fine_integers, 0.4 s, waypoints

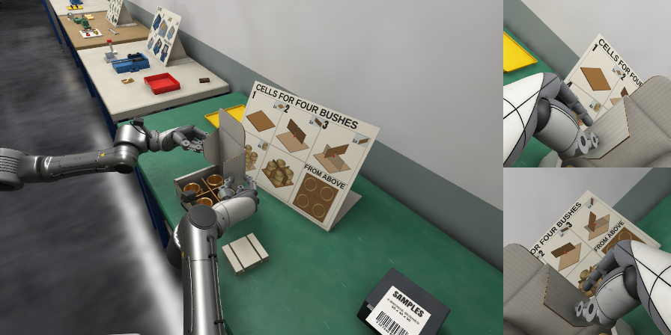R 605 -144 141, 66 73 -17, 74 -67 0, 9, tips 16 34 134, 16 72 137, 7 47 80, -11 43 71. L 650 23 141, 21 -96 -17, -98 -22 0, 4, tips 16 -36 133, 17 -66 135, 7 -47 77, -11 -44 68. Base. Camera 225 -533 624, 58 52 -63, 67 -74 0
60547,-14445,14099,-18959,-8423,-15904,917,1586,3410,13396,1619,7189,13707,685,4704,7974,-1066,4303,7096,65018,2304,14138,15053,-12126,12716,391,1627,-3620,13330,1707,-6560,13519,712,-4701,7734,-1058,-4354,6776,0,0,0

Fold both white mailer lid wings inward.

62045,-14719,15081,-16826,-10582,-14160,2705,1297,1763,13297,1619,7589,13507,682,4701,7984,-1068,4297,7133,66434,1799,15031,12740,-13735,10691,2694,1329,-1835,13453,1612,-7590,13589,712,-4701,7934,-1058,-4401,7129,-10,-13,2
